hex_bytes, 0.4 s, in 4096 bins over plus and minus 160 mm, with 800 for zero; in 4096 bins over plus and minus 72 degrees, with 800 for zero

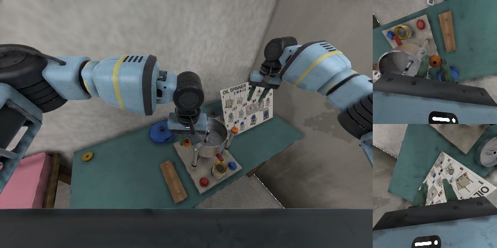R 320 350 479, 0 100 0, -96 -1 29, 38. L 2 372 253, -1 100 -1, -100 -1 4, 27. Base. Camera 634, 0 74 67, 100 0 0

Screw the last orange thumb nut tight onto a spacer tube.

800800800800800800A6C7E56998A6800800800FFF800800800
